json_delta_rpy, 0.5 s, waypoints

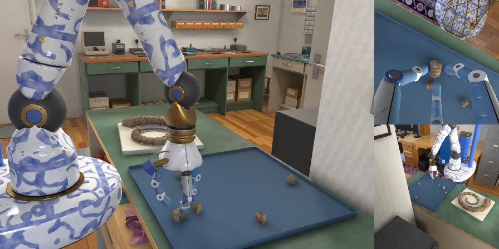R 331 -120 43, -1 1 -100, 8 100 1, 36, tips 0 -26 147, 22 13 147, -22 13 146. Base. Camera 78 -716 441, 39 86 -32, 91 -41 2

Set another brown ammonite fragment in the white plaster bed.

{"arm": {"position": {"x": 1.3, "y": -2.3, "z": -20.7}, "rotation": {"roll": -0.4, "pitch": 0.3, "yaw": -0.5}, "grip": 0.26, "thumb": {"thumb_x": 0.0, "thumb_y": -0.2, "thumb_z": 0.1}, "index": {"index_x": 0.2, "index_y": 0.0, "index_z": 0.0}, "middle": {"middle_x": -0.3, "middle_y": 0.2, "middle_z": 0.1}}, "base": {"forward": -0.2, "left": 0.2, "turn_left": 0.0}}
